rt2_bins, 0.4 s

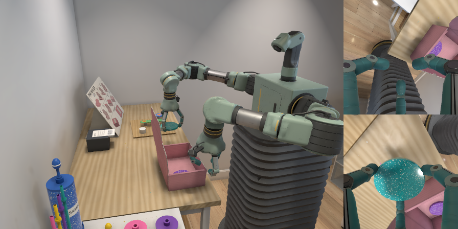R 508 -234 123, 0 -1 -100, -33 94 -1, 88, tips 0 -53 147, 42 24 146, -46 26 146. L 485 240 170, 0 -20 -98, 86 -49 10, 44, tips 0 30 132, 26 -15 133, -26 -15 133. Base. Camera 781 949 677, -22 -90 -38, -97 23 -1

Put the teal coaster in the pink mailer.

0 131 212 128 127 128 100 124 128 128 128 128 128 128 128 128 128 128 129 128 128 128 128 176 128 128 128 128 128 128 128 128 128 128 128 128
